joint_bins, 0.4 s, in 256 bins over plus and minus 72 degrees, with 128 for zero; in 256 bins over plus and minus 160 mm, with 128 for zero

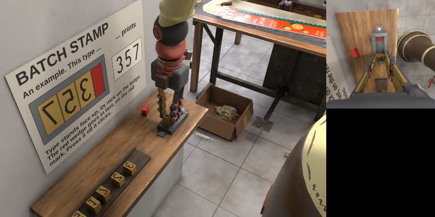R joints 21 35 43 83 1 20 -110, 537 -189 857, 0 1 -100, -100 4 0, 28. Torso joints 387. Camera 206 385 1476, 39 -63 -67, -85 -52 0

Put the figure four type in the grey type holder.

128 130 128 127 128 128 128 42 128
